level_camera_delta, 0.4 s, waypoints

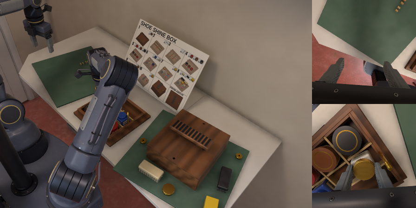R -192 858 876, 0 100 0, -24 0 97, 42. L -465 706 1034, 0 100 0, 90 0 -45, 80. Base. Camera 1825, 4 71 70, 100 -5 0

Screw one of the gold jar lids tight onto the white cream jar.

R500499500501603500494 L500500500 B500500500
